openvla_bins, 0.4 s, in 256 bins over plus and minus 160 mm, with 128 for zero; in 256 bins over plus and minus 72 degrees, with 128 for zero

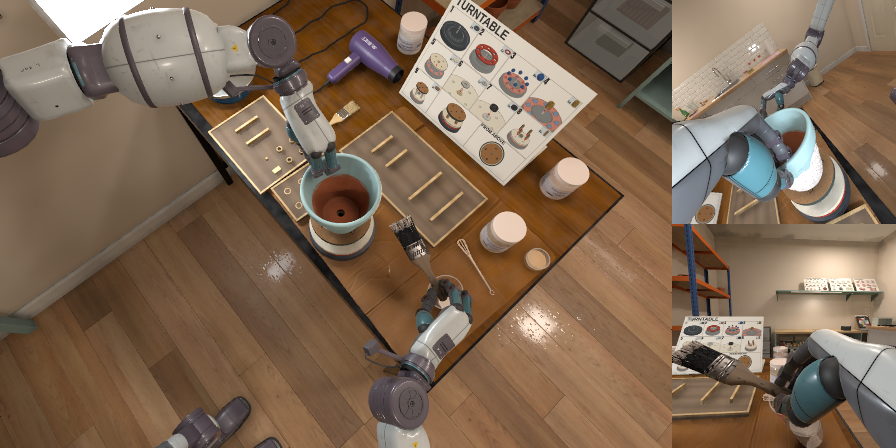R 223 150 808, 13 -43 89, 83 -44 -33, 7, tips 23 47 152, 33 75 154, 9 73 153. L -39 -124 789, 10 44 89, -61 -68 40, 0, tips 21 -47 152, 34 -66 154, 9 -67 154. Base. Camera 1695, -1 -34 -94

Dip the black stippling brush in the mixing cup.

128 128 128 128 128 128 0 128 128 128 128 128 128 128 128 128 128 128 128 128 128 128 0 128 128 128 128 128 128 128 128 128 128 128 128
